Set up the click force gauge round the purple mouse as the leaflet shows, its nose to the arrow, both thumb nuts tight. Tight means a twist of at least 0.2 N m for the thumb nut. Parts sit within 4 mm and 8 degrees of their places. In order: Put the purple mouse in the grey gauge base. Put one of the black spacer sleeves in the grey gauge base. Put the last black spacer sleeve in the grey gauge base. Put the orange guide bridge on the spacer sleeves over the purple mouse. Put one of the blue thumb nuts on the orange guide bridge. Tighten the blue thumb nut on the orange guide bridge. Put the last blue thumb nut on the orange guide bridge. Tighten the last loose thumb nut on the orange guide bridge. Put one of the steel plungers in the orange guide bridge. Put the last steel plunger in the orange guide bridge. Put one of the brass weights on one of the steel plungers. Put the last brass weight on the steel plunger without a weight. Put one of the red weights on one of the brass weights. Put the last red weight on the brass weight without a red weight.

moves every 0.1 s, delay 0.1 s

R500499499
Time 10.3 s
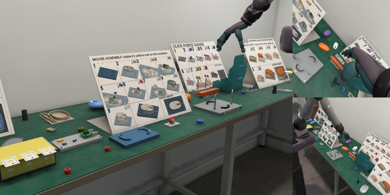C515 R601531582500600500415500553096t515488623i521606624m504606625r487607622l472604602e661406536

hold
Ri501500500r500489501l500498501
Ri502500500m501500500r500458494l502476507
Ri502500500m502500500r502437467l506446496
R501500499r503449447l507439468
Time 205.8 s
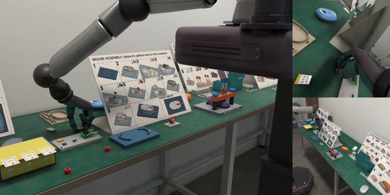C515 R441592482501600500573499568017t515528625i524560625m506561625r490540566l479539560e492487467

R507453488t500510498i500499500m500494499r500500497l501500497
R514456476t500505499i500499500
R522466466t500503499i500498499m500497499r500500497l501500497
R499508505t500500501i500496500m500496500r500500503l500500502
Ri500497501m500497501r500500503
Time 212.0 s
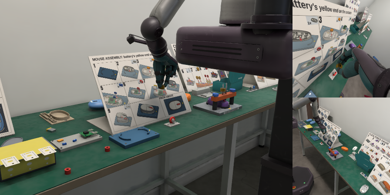C515 R518557510499600500545501589014t515532624i523559625m506561626r490542556l478542551e558433490

R573492542501469500500e568479474
R573492542501468500500e567485472
R573493542501468500500e566493471
R574494542500468500500e565501472
R574494542500469500500
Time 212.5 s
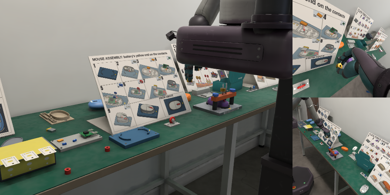C515 R547555528499600499502501600014t515532624i523560625m506561626r490542556l478542551e586425479

R574494542501469500500
R574494543501469500500t499510497m500493497r500501500
R573495543501469501500
R568499540501471501500
R560505534500475500500
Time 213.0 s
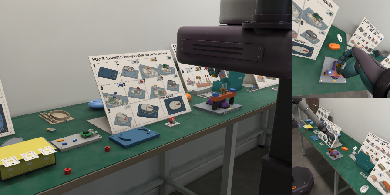C515 R577553545500600499458501591014t515532624i523560625m506561626r490543556l478542551e610432470

R542513523500481500500
R525518513500487500500
R510515505
R504509501501497500500
R500502500
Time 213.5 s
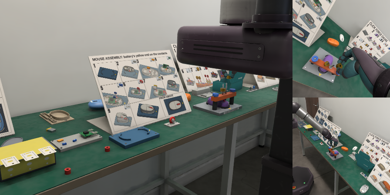C515 R594558555500600499436501576014t514532624i523559625m506561626r490543556l478542551e621448470

hold
hold
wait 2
R498499498
R497499498
hold
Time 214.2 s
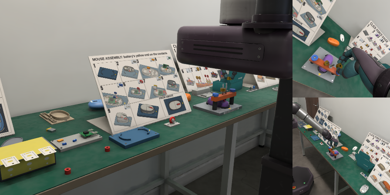C515 R594558555500600500435500576014t514532624i523559625m506561626r490543556l478542551e621449470

hold
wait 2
R499500499
R497501498
R495503497501500500500
R495503496
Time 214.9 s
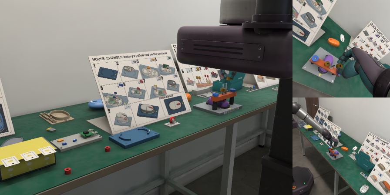C515 R593559555500600500435500576014t514532624i523559625m506561626r490543556l478542551e621449470

R495504495502500500500
R495503495
R495504496
R497504498
R498504498
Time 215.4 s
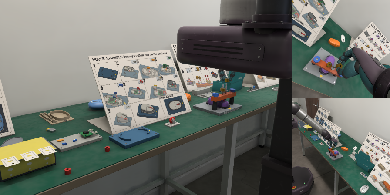C515 R591560554500600501435499576014t514532624i523559625m506561626r490543556l478542551e622450469

R499504499
R500503499
R500503499
R500503499
R500504499
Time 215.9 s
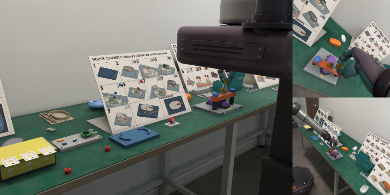C515 R591562554500600501435499576014t514532624i523559625m506561626r490543556l478542551e622451470

R500505499
R500505498
R499505498
R499506498
R499506498
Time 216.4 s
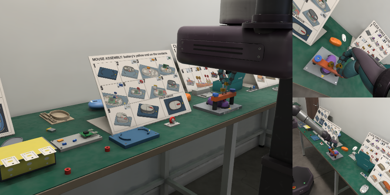C515 R591565554500600501435499576014t514532624i523559625m506561626r490543556l478542551e622454470

R500506498
R500506499
R500506499
R499506499
R499506499
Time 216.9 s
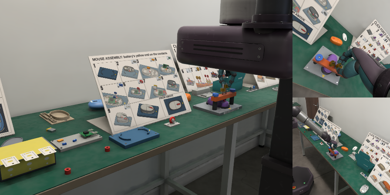C515 R591567553500600501435499576014t514532624i523559625m506561626r490543556l478542551e623455471

R500506499
R500506498
R500504498
hold
hold
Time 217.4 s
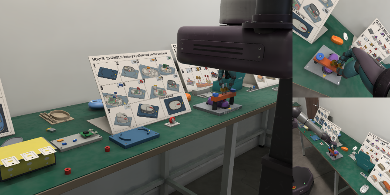C515 R591570553500600501435499576014t514532624i523559625m506561626r490543556l478542551e623458471

hold
hold
R500501499
hold
R500499499
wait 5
Rt500508498i500497499
Rt500503499i500499499m500497499
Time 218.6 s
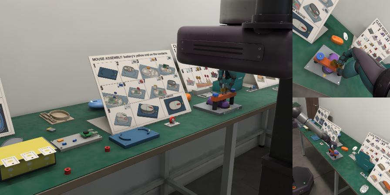C515 R591570553500600501435499576014t514532624i523559625m506561625r490543556l478542551e623458471

Rt500499500i500501500m500501500
Rt500497500i500503500m500503500
Rt500496500i500505500m500505500
Rt500490500i500512501m500511500r500498504l500499501
Rt500492500m500509500r500499504l501498505
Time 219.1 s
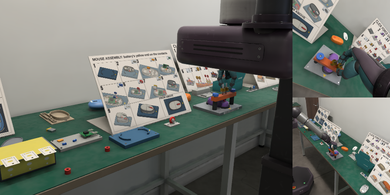C515 R591570553500600501435499576026t514526624i524566625m506567626r490542557l478542551e623458471

Rt501495500i500507500m500505500r500497504l500498504
Rr500499505l501498506
Rr500499505
R500498499r500501503l501500504
R500490499r500500502l500500502
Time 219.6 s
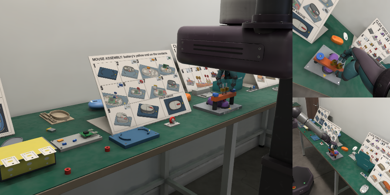C515 R591570553500600501435499576037t515521624i524572625m506572626r490540564l479539558e623458471

R500480498
R497470496500501500500r500500501
R493465492500502500500
R481471481500505500500
R468480468500508500500
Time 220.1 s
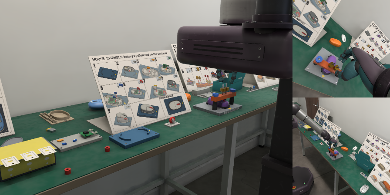C515 R589560551500600501437499577037t515521624i524572625m506572626r490540566l478539559e622448468

R455492455500510500500
R447500446500511500500
R442505441500512500500
R440508440500512500500
R440508440500512500500
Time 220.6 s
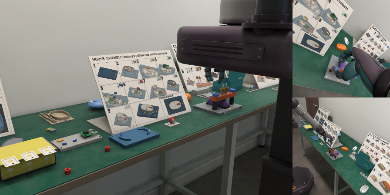C515 R568559531500600502450499586037t515521624i524572625m506572626r490540566l479539559e617437467

R441508440499512500500e482501518
R442507440499512500500e481508523
R443507439499513500500e479518529
R442507439500513500500e473527537
R442508440500513499500e467538544
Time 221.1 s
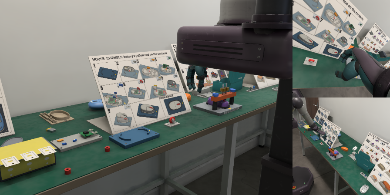C515 R546562509500600501464499593037t515521624i524572625m506572626r490540566l479539559e611439473

R442508440500512499500e456549548
R442508441500512499500e444557550
R442508440500512500500e431565547
R441508441500512500500e420570541
R442509441500512500500
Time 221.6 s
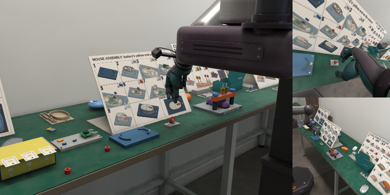C515 R522566485500600501481499598037t515521624i524572625m506572626r490540566l479539559e593458492

R442508440500513499500e406576519
R443508440500513499500e400569506
R443508439499513499500e388546493
R443508439500512500500e378518481
R442507439500512500500e375496468
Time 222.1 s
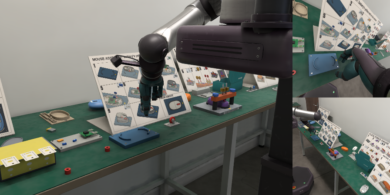C515 R498569461500600500500500600037t515521624i524572625m506572626r490540566l479539559e554487500

R442507439500512500500e379481454
R442507440500512500500e390475443
R441506440500512501500e406479437
R442506440500512501500e420485432
R442508440499513501500e436498434
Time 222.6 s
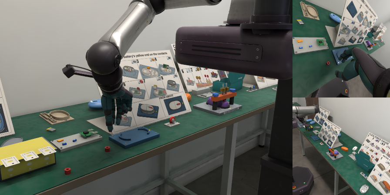C515 R473573436500600501517499599037t515521624i524572625m506572626r490540566l479539559e506482482

R443510441499512501500
R449517446499512501500
R456524453499510501500
R471529467499508501500
R484528481500506501500
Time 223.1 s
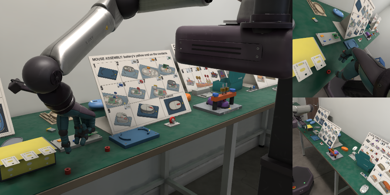C515 R451579414500600500534500594037t515521624i524572625m506572626r490540566l479539559e484485456

R494520493
R499511498
hold
hold
hold
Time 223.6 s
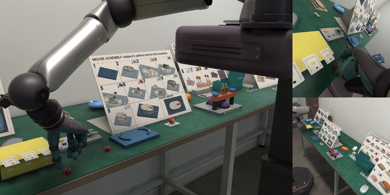C515 R448586411499600500537500593037t515521624i524572625m506572626r490540566l479539559e481491448

hold
hold
R502498501
hold
hold
R502499500
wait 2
R501504501499500499500t500502500m500499500
R501509501t500506499i500498500m500497499r500500499l500500499
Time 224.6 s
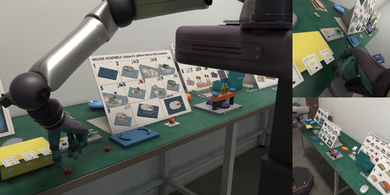C515 R448586411499600500537500593037t515521624i524572625m506572626r490540566l479539559e481491449

R501514502t500502500i500499500m500499500r500500501l501500500
R501515501t500505499i500497500m500497499r500500499l500500499
R501514501t500500501i500499500m500499500r500500501l500500501
R501512500t500505499i500498499m500497499r500500499l500500499
Rt499500500i500499500m500499500r500500501l500500501
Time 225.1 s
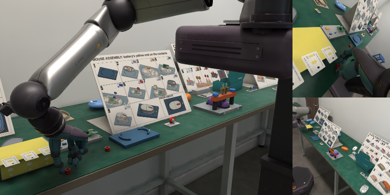C515 R448591412500600500537500593029t515526624i524570625m506569625r490540566l478539559e482494448

R501503500t500498500m500500501
Rm500501501
hold
hold
Rt500504500i500496500m500495500
hold
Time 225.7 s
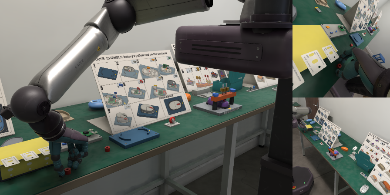C515 R448593412500600500537500593030t515524624i524569625m506569625r490540566l478539560e482495447

Rt500504500i500496500m500495500
Rt500504500i500496500m500495500
Ri500496500m500495500
Rt500503500i500496500m500495500
Rt500503500i500496500m500494500
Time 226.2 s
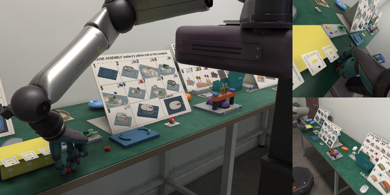C515 R448593412500600500537500593016t515531624i524562625m506560626r490540566l478539560e482495447

Rt500504500i500496500m500494500
Ri500495500m500497499
Rt499499500i500495500m500500499
Rt499501500i500498500m500498499
Rt500506498i499499499m500495498r500500499l501500499
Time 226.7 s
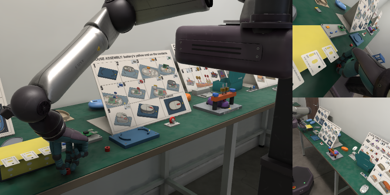C515 R448593412500600500537500593011t515531625i524557626m506557626r490540566l478539560e482495447

R501498500t501509498r500500497l501500497
R501494500m500496499e500500501
R501488500i500497499r500500497l501500497e501498504
R501482500r500500497l500500497
R501481500r500500497
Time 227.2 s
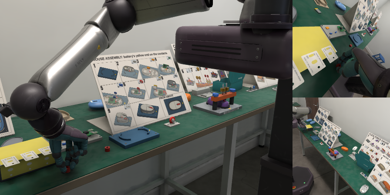C515 R448591412500600500537500593008t516534624i524558625m506556626r490540563l479539556e482495448

hold
Ri499496499m500496498r500501498l500501499
Rl500501499
Rr499501498l500501499
Rt499507498r499501498l500501499
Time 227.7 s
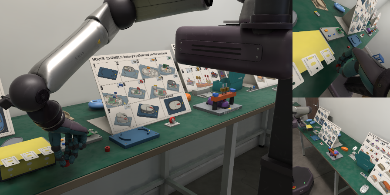C515 R448587411500600500537500593008t516534624i524557625m507555626r490541559l479540554e482493449

R502497500
R503489501500499500500
R506478504500497500500
R515468514500494500500
R528463527500492500500
R541467540500490500500t500507498r500501499l500501499
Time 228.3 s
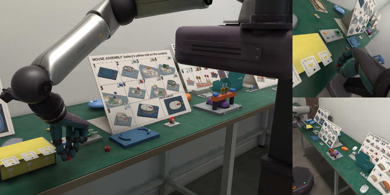C515 R451580414500600499533501594008t516534624i524557625m507555626r490542558l478541553e484486456

R551474549500488500500t500508497e535468555
R557483555500488500500i499496498m499496498r500501499e541472556
R559487557501488500500r500501499l501500499e547472553
R560489558501488500500t500508498e552469550
R560489558500487499500e557466545
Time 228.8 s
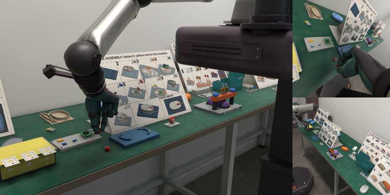C515 R471571435499600500517500598007t516534624i524557625m506555625r490543557l478542552e501473478

R560489558500487499500e562463541
R560489557500488499500e567461536
R560488557501488500500e571456530
R560489557501488500500e576455523
R560489557500488500500e580451514
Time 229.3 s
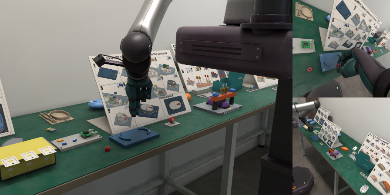C515 R493567456500600500501500600007t516534624i524557625m506555625r490543556l478542551e522460491

R560490557500488500500e584450506
R560490558500488500500e585449496
R561490558500487500500e584450486
R561490557500487500500e581453477
R561489557500487500500e576458470
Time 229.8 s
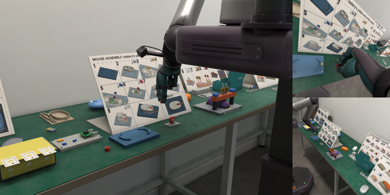C515 R519563483500600499482500598007t516534624i524557625m506555625r490543556l478542551e563436491

R560489556501488500500e570464467
R560488556501488500500e565471465
R559488557500488500500e561479465
R559488558500487500500
R560489558500487500500
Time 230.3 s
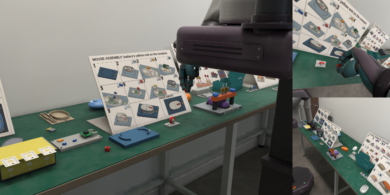C515 R543559507500600500464500593007t516534624i524558625m506555625r490543556l478542551e590425477

R561490557500487500500
R562491557500488500500
R561491557500488500500
R561489557501488500500
R559490556501488500500t499508498i499495499m500497499r500500499
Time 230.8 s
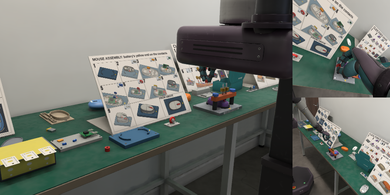C515 R568555531500600499448501585007t516534624i524558625m506555625r490543556l478542551e616434465

R555494551500489500500
R547502544500490500500
R532511530500493500500
R518517517501495500500
R508514507
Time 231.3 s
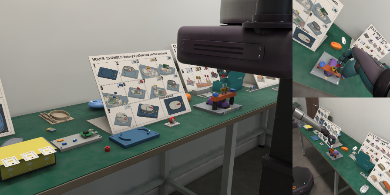C515 R587555549500600499437501577007t515535624i524558625m506555626r490543556l479542551e628451462

R502508502t500506498m500497499
Rt499505498i499496498m500498499r500500501l500500501
R499500499500500500500
Rt500505499r500499502
Rl501499501
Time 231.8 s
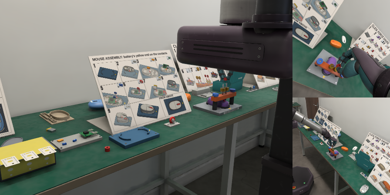C515 R589558551500600500435500576007t515534624i524557625m506555626r490543557l478542552e629456463

hold
hold
hold
R498499499
hold
hold
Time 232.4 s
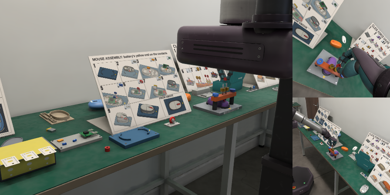C515 R588558551500600500435500576008t515534624i524557625m506555626r490542558l479541553e629456463

hold
R499500498
R498501497
R497502496
R497503496
R496503496
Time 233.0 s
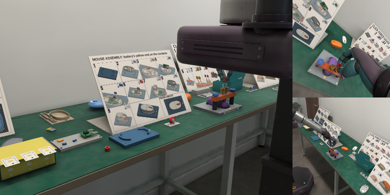C515 R588559550500600500435500576008t515534624i524557625m506555625r490542558l479541553e629456463

R496503496
R496504496t501506498
R497504497
R498504498
R499503499
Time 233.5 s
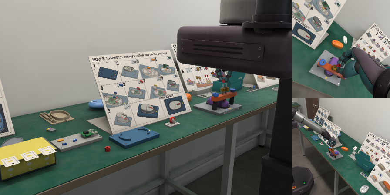C515 R586561550500600500435500576007t515534624i524557625m506555625r490542558l479541553e629456463

R500503499
R500504499
R500504499
R500504499
R500504499
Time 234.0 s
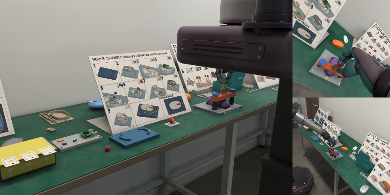C515 R586562550500600500435500576007t515534624i524557625m506555625r490542558l479541553e629457464

R499505498
R499505498
R499505498
R500505498
R500506498
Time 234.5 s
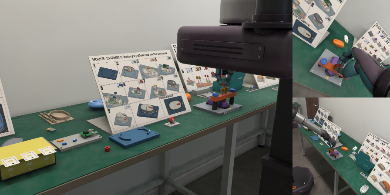C515 R586565549500600500435500576007t515534624i524557625m506555625r490542558l479541553e629459464

R500505498
hold
R499501499
hold
R499500499
hold
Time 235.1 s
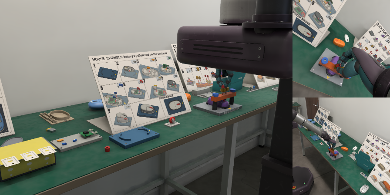C515 R586566549500600500435500576007t515534624i524557625m506555625r490542558l479541553e629460464

hold
Rt500503500i499498500m500499500
Rt500499500i500499500m500499500
Rt500498500i500502500m500502500
Rt500496500i500504500m500505500
Rt500490500i501511500m500515500r500500502l500500502
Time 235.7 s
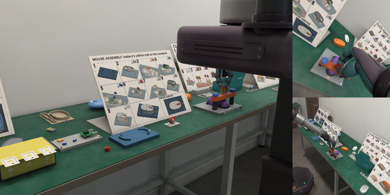C515 R586567549500600500435500576011t515532624i524559625m506556626r490542558l479541553e629460465

Rt500492500i500510500r500498503l500499504
Rt500495500r500497504
Rm500502500r500498504l500500503
Rr500500502l500500502
Rr500500502l500500502
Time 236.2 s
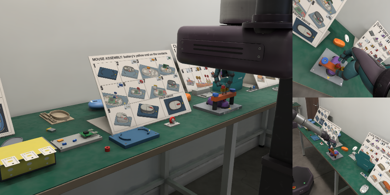C515 R586567549500600500435500576031t515524624i524569625m506570626r490539563l478540557e629460465

R500494499r500500502
R499484499r500500502
R495475495500498500500l501500501
R487472488500496500500r500501501
R474478476500494500500l500499501
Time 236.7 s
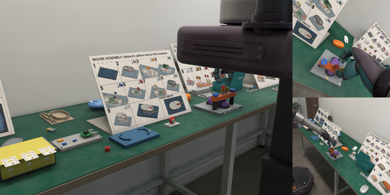C515 R586562548500600500434500575031t515524624i524569625m506569626r490540565l479540559e629457464

R459488462500491500500
R447499451500489500500
R440506445500488500500
R437509443500488500500
R436510443500488500500
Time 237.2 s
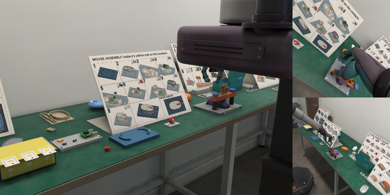C515 R565559530500600500424500565031t515524624i524569625m506569626r490540566l478539560e625446463

R436510443500487500500
R437510442500487500500
R438510441500487500500
R438510440499488500500
R437511441499488500500
